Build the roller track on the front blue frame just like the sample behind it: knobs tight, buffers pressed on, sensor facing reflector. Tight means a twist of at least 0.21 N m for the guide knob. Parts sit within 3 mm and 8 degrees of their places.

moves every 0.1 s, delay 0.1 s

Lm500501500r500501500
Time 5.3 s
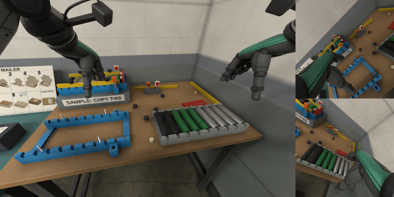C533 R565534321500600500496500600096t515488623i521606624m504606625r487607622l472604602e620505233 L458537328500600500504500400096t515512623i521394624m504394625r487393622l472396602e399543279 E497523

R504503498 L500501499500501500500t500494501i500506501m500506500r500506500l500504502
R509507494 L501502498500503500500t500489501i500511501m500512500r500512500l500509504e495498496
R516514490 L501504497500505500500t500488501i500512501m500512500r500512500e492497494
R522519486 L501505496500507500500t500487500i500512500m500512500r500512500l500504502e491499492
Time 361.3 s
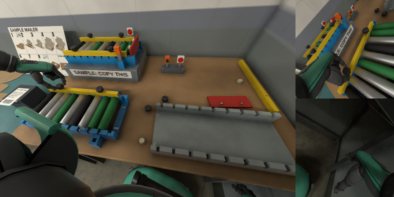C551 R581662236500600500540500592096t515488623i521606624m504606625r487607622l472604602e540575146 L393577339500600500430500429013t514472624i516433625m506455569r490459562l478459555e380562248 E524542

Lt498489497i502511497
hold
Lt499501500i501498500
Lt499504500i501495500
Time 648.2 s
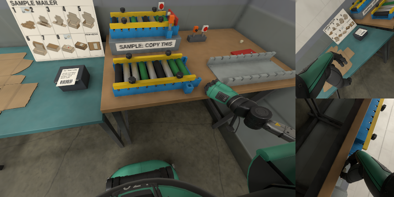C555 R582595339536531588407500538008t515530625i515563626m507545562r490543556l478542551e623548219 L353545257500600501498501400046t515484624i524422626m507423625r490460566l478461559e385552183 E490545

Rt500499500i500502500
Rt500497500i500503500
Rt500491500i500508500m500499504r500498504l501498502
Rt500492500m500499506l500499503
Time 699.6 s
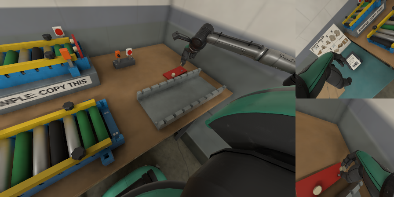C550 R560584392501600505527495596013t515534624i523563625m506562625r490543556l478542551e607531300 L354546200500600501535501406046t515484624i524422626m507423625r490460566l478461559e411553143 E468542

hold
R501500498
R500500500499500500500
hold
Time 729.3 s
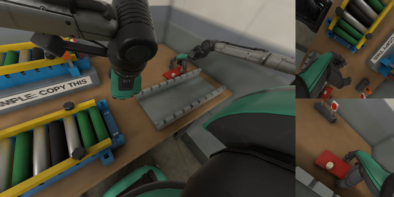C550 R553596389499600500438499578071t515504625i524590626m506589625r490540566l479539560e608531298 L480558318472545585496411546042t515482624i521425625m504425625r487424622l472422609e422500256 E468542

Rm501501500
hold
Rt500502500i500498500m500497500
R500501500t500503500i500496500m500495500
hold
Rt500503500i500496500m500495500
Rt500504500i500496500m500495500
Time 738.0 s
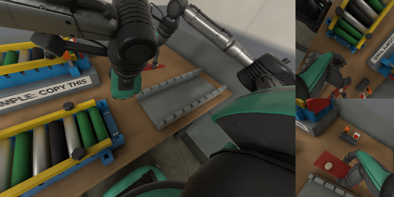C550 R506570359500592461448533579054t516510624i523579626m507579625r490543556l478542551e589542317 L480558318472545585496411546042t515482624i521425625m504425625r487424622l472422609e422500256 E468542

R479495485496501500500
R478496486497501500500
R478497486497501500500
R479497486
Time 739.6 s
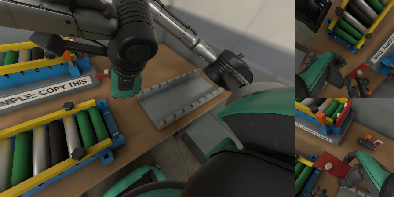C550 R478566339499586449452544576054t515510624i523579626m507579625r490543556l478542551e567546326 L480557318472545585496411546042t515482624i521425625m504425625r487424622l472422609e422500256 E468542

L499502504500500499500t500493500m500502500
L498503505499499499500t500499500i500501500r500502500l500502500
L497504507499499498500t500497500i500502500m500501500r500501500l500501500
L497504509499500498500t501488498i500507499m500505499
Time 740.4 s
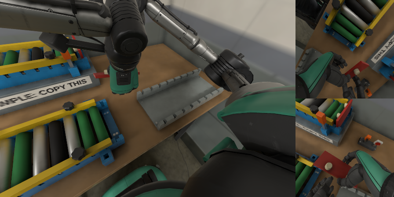C550 R478566339499586449452544576054t515510624i523579626m507579625r490543556l478542551e567546326 L477561324472548583491412548032t515475624i521429625m504429625r487428622l472426609e421503258 E468542

R500498499 L498501504499500499500
hold
L500500500500500500500
hold
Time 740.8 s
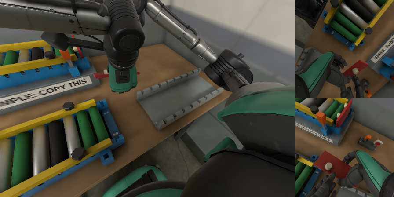C550 R478566338499586449452544576054t515510624i523579626m507579625r490543556l478542551e567546326 L477561326473549583490413548034t515477625i521429625m504429626r487428622l472426609e420505258 E468542

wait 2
L500500500
L500500501
L499501503
L499502504
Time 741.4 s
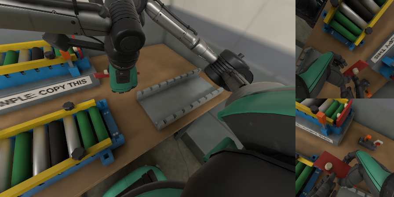C550 R478566338499586449452544576054t515510624i523579626m507579625r490543556l478542551e567546326 L477561326472549583491413548034t515477625i521429625m504429626r487428622l472426609e421505258 E468542

L499502504
L498502504
L498503504
L499502504
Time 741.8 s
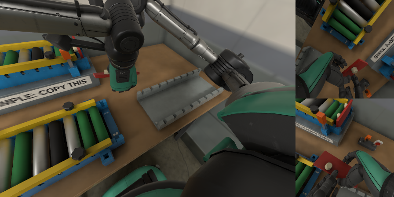C550 R478566338499586449452544576054t515510624i523579626m507579625r490543556l478542551e567546326 L476563328472549583491413548034t515477625i521429625m504429626r487428622l472426609e421506259 E468542

L499502504
L499502504
L499502504
L498502504
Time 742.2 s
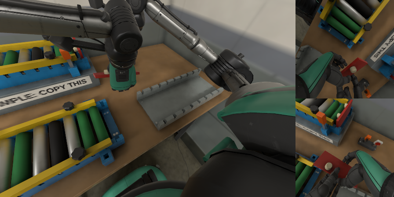C550 R478566338499586449452544576054t515510624i523579626m507579625r490543556l478542551e567546326 L476564330472549583491413548034t515477625i521429625m504429626r487428622l472426609e421507259 E468542

L498502504
L499502504
L499502503
hold
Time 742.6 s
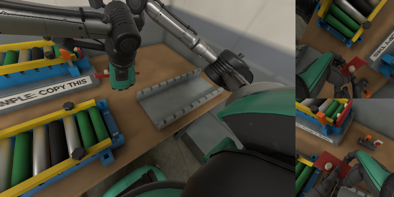C550 R478566338499586449452544576054t515510624i523579626m507579625r490543556l478542551e567546326 L475565332472549583491413548034t515477625i521429625m504429626r487428622l472426609e422508260 E468542

L500500501
hold
hold
Lt500498500m500502500r500501500l500502500
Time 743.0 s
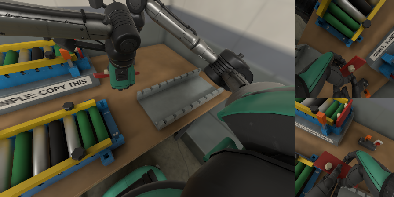C550 R478566338499586449452544576054t515510624i523579626m507579625r490543556l478542551e567546326 L475565333472549583491413548034t515477625i521429625m504429626r487428622l472426609e422508260 E468542

Lt500494500i500504500m500506500r500505500l500506500
hold
Lt500495500i500504500m500506500r500505500l501505500
Lt500495500i500504500m500506500r500505500l501505500
Li500504500m500506500r500505500l500505500
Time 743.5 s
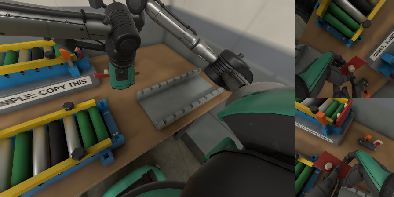C550 R478566338499586449452544576054t515510624i523579626m507579625r490543556l478542551e567546326 L475565333472549583491413548023t515472625i521433625m504435626r487433622l472432609e422508260 E468542

Lt499496500i500504500m500506500r500505500l500505500
Lt499495500i500505500m500506500r500505500l500505500
Lt500495500i500505500m500501499r500505500l500505500
Lt500495500i500505500m500500499r500505500l500505500
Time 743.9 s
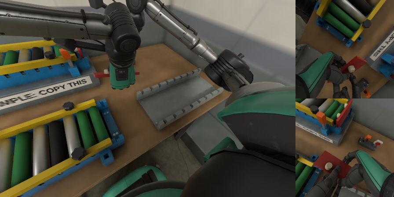C550 R478566339499586449452544576054t515510624i523579626m507579625r490543556l478542551e567546326 L475565333472549583491413548012t515466625i521438625m504441626r487440622l472438609e422508260 E468542

Lt500499500i500505500r500503500l500505500
Lt500498500i500502500m500501500r500501499l500502500
Lt501485494i500506497m500505498r501503499
Lt503473489i499512495m500507497r501504498l501502500
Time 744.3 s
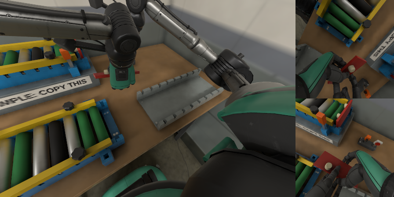C550 R478566339499586449452544576054t515510624i523579626m507579625r490543556l478542551e567546326 L475565333472549583491413548008t515465625i521442626m504441626r487442622l472443609e422508260 E468542

Lt504468484i499516493m501509496r501505498l501502499
Li499517493l501503499
Li499518493m501510496
Rt501530494i500484497m499485497 Lt503471486l501502500
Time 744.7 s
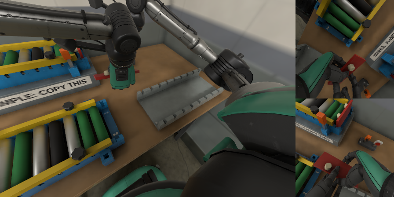C550 R478566338499586449452544576054t515510624i523579626m507579625r490543556l478542551e567546326 L475565333472549583491413548004t516461624i521441625m504442625r488443622l472444609e422508260 E468542

hold
hold
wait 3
Rt500520497i499490498m499490498
Rt500505500i500498500m500498500
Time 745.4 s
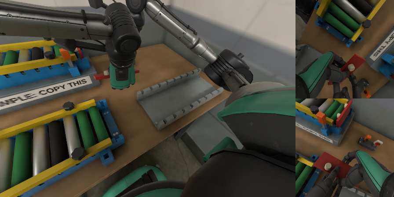C550 R478566339499586449452544576054t515510624i525579626m506579625r490543556l478542551e567546326 L475565333472549583491413548004t516461624i521442625m505442625r488443622l473444610e422508260 E468542

Rt500499500i500501500m500501500
Rt500499500i500501500m500501500
Rt500499500i500502500m500502500
Rt500498500i500502500m500502500
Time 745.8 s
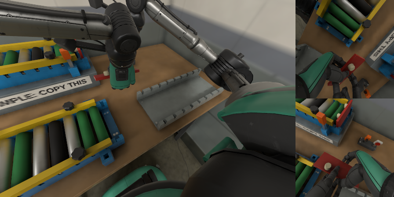C550 R478566339499586449452544576058t515508624i525581626m506581625r490543556l478542551e567546326 L475565333472549583491413548004t516461624i521441626m505442625r488444621l473445609e422508260 E468542

Rt500494500i500507500m500507500r500499502l500499501
R500500500t500495500i499507500m500507500r501496503l501498505
Rt500497500r500499505l500499503
R500500499t499500500r500499503l501497504
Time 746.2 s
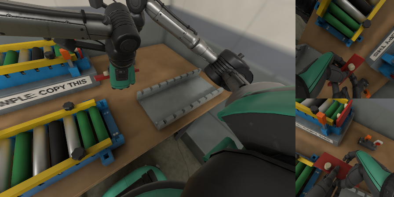C550 R478566339499586449452544576069t515504624i524588626m506587625r490541557l478541553e567546326 L475565333472549583491413548004t516461624i521441626m505443625r488444621l473445609e422508260 E468542

Rt500501500r500501505l501498503 L500499499
Rl501499504
Rr500501503
Rr500500502
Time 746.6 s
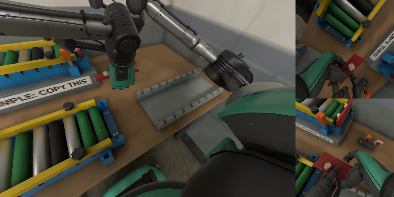C550 R478566338499586449452544576071t515504624i524589626m506589625r490541563l479539558e567546326 L474565333472549583491413548004t516461624i521441626m505443625r488444621l473445609e422508260 E468542

Rl500500501 Lt501472486i499519492r500502499l500502499
R500499500
R500496502r500499501
R500492504
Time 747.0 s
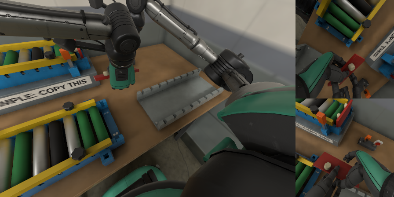C550 R478566339499586449452544576070t515504624i524589626m506589625r490541565l479539559e567546326 L474565333472549583491413548004t516461624i522441626m505443625r488444621l473446609e422508260 E468542

R500489507
R502487508
R505487509501500500500
R507489510503499500500
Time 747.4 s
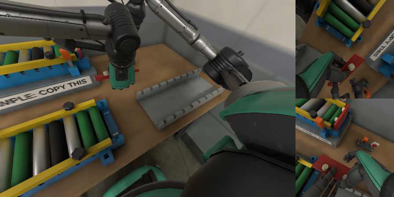C550 R479561342499586449452544576070t515504624i524589626m506589625r490540566l479539560e566545327 L475565333472549583491413548004t516461624i522441626m505443625r488444621l473446609e422508260 E468542

R511491510506497500500
R514492509509496500500
R516494508510496500500
R516495509509496499500
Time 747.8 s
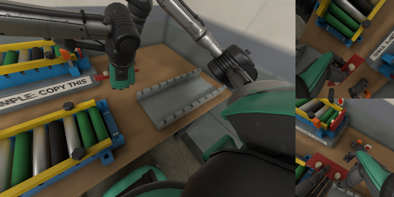C550 R484558347501591458448536578070t515504624i524589626m506589625r490540566l479539560e568543326 L475565333472549583491413548004t516461624i522441626m505443625r488444621l473446609e422508260 E468542

R516495509509496499500
R516495508509496500500
R514496507508496500500
R512496507507497500500
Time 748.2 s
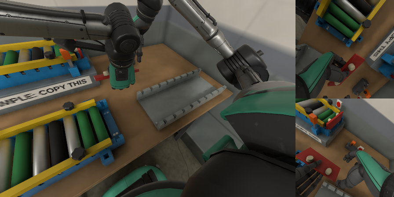C550 R491556351504596471444526579070t515504624i524589626m506589625r490540566l479539560e575541324 L475565333472549583491413548004t516461624i522441626m505443625r488444621l473446609e422508260 E468542

R509496505505498499500
R505497503503499499500
R502499501
hold
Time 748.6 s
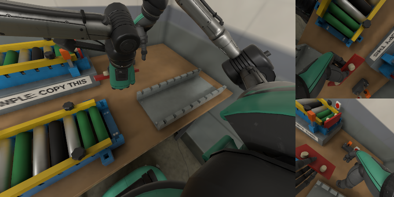C550 R494555354505597478442521579070t515504624i524589626m506589625r490540566l479539560e578541323 L474565333472549583491413548004t516461624i522441626m505443625r488444621l473446609e422508260 E468542

hold
L501499498500498498500t500472486i498520491m500509495r500501500l501501500
L501499496500496496500
L501499494499494495500e498498498
L501499493499492494500
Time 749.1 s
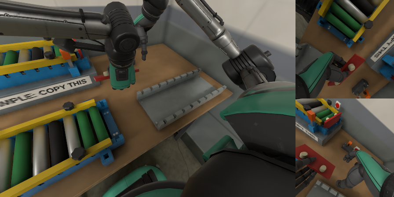C550 R494555353505597477442521579070t515504624i524589626m506589625r490540566l479539560e578541323 L475565332471550582487413548004t516461624i522442625m504443625r488443622l473445609e421508260 E468542

L501499493499490493500
L501499492498490492500
L501499491498490491500
L501499491499489491500
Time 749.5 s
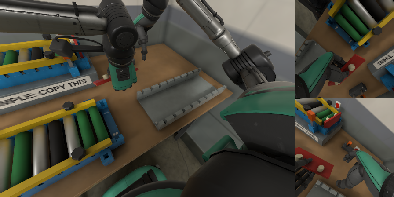C550 R494555353505597477442521579070t515504624i524589626m506589625r490540566l479539560e578541323 L475566329466555576472417547004t516461624i522442625m504443625r488443622l473445609e420508259 E468542

L501500492499489492500
L501500492498490492500
L502499492498490492500
L502499491499490492500m500509496r500503499
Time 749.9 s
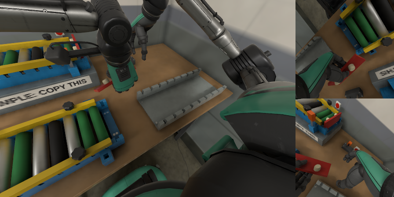C550 R494555353505597477442521579070t515504624i524589626m506589625r490540566l479539560e578541323 L475566325462561569454423543004t516461624i522442625m504443625r488443622l473445609e417510258 E468542

L501499491499490491500
L500498492498489491500e492501495
L500498493498489492500e494498495
L501498492499490492500e493500495
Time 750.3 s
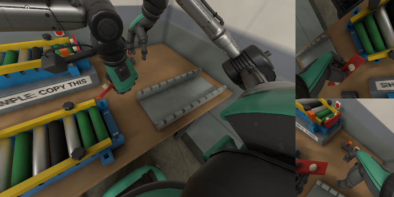C550 R494555353505597477442521579070t515504624i524589626m506589625r490540566l479539560e578541323 L476566321460568561438431536004t516461624i522442625m504443625r487444621l473445609e414512257 E468542

L502499491499490492500
L501500492498490492500
L501499493498490492500
L501499492499489491500
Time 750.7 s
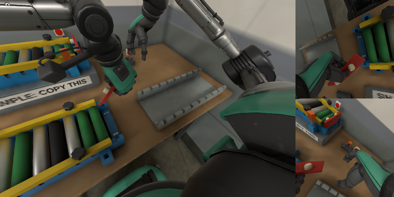C550 R494555353505597477442521579070t515504624i524589626m506589625r490540566l479539560e578541323 L476566317459575553425440527004t516461624i522442625m504443625r487444621l473445609e410512255 E468542

L501499491499489491500
L500499491498490492500
L500499492498490492500t499472487
L500499492499490492500
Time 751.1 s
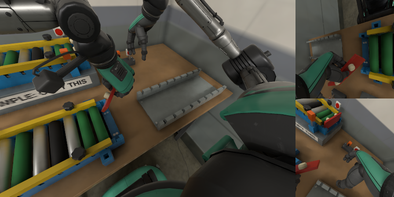C550 R494555353505597477442521579070t515504624i524589626m506589625r490540566l479539560e578541323 L476567314462581545414451516004t516461624i522442625m504443625r487444621l473446609e406515252 E468542

L500499492499490492500
L501499492498490492500
L501499492498489491500
L501499492499489491500
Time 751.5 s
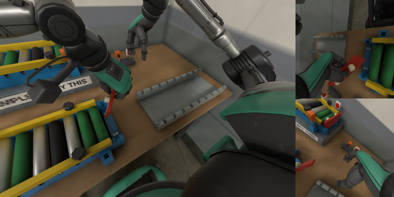C550 R494555353505597477442521579070t515504624i524589626m506589625r490540566l479539560e578541323 L476567310466586537408462503004t516462624i522442625m504443625r487444621l473446609e402517249 E468542

L500499491499490492500e491500490
Re502498499 L500499491498490492500
L500499492498490492500
L500499492499489492500
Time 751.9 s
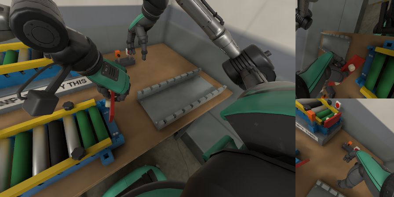C550 R494555353505597477442522579070t515504624i524589626m506589625r490540566l479539560e579540323 L477567306472591530404474488004t516462624i522442625m504443625r487444621l473446609e398517244 E468542

L500500490498489492500
L500500490498490491500i497520491l499502499
L499500490499490492500
L498500489499490492500
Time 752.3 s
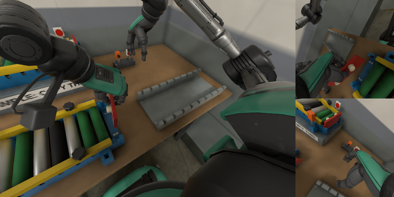C550 R494556354505597477442521579070t515504624i524589626m506589625r490540566l479539560e579540323 L477568302480595523405486473004t515462624i520442625m504443625r487444621l473446609e394520240 E468542

L497501490498490492500t502472487i503519492r501501500l501499500
L496502491498490492500
L495504494499493495500
L495505495
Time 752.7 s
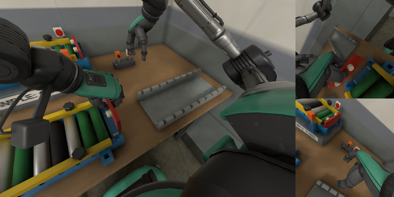C550 R494556354505597477442521579070t515504624i524589626m506589625r490540566l479539560e579540323 L476569298488598518409497459004t513461624i516442625m503443625r488445621l473446608e390523234 E468542

L495505495
L494504496
hold
L499499498
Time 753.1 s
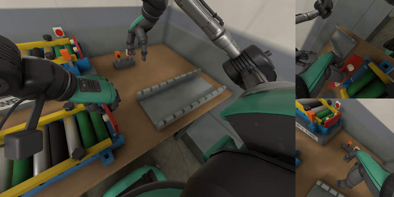C550 R494556354505597477442521579070t515504624i524589626m506589625r490540566l479539560e579540323 L474572296489598518410498457004t513461624i516442625m503443625r488445622l473446608e388524230 E468542

Li504520491m501508496r499501500
L500499500
hold
Li498518492r500503499
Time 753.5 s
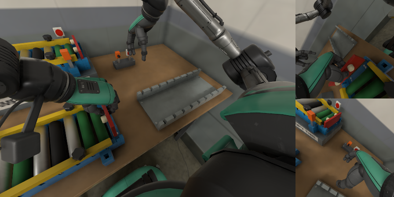C550 R494556354505597477442521579070t515504624i524589626m506589625r490540566l479539560e579540323 L473572296489598518410498457004t515462624i522443625m504443625r487444622l473446608e387525230 E468542

hold
hold
L500499500501500500500
L500499500501499500500
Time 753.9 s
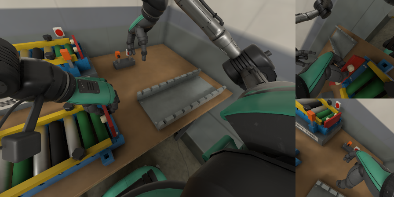C550 R494556354505597477442521579070t515504624i524589626m506589625r490540566l479539560e579540323 L473572296489598518410498457004t515462624i520443625m504443625r487444622l473446608e388525230 E468542

L500500499501498500500
L501501499502498501500m501507497r501504499
L501501499503499501500
L501500499502499501500
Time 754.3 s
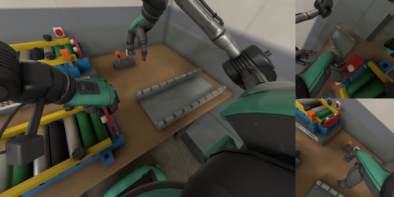C550 R494556354505597477442521579070t515504624i524589626m506589625r490540566l479539560e579540323 L473573296488597519411498455004t515462624i520443625m504443625r487444622l473446608e387525229 E468542

L500501499502498501500
L501501499503498501500
L501501499503498501500
L501501499502498501500
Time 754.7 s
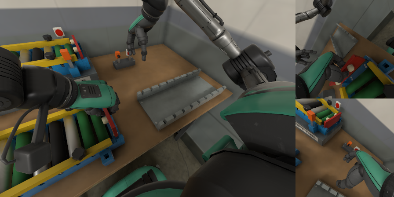C550 R494556354505597477442521579070t515504624i524589626m506589625r490540566l479539560e579540323 L473573296486596523412499453004t515462624i520443625m505443625r487444623l473446608e387524229 E468542

L501501499502498501500
L501500500
L501500500501499501500
L500500500501499500500r501505498
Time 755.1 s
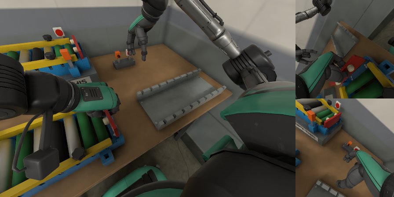C550 R494556354505597477442521579070t515504624i524589626m506589625r490540566l479539560e579540323 L474574296485596525413499451004t515462624i520443625m505443625r487444623l473446608e387524229 E468542

hold
hold
hold
hold
hold
